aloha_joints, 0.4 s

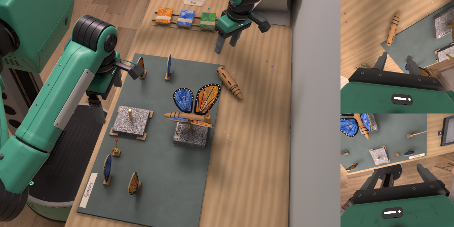R joints 84 56 -56 126 -74 115 -107, 428 -261 280, 0 0 -100, 0 -100 0, 110. L joints 89 23 -81 74 95 -103 15, 666 114 178, -17 -2 -99, -58 -80 12, 57. Torso joints 581. Camera 739 -798 1015, -17 58 -80, 97 26 -1
[1.548, 0.402, -1.409, 1.283, 1.654, -1.796, 0.267, 0.52, 1.471, 0.978, -0.978, 2.207, -1.300, 2.009, -1.869, 1.00, 0.581]

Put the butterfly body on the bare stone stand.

[1.484, 0.302, -1.439, 1.051, 1.588, -1.761, -0.030, 0.52, 1.471, 0.979, -0.977, 2.208, -1.298, 2.009, -1.869, 1.00, 0.581]
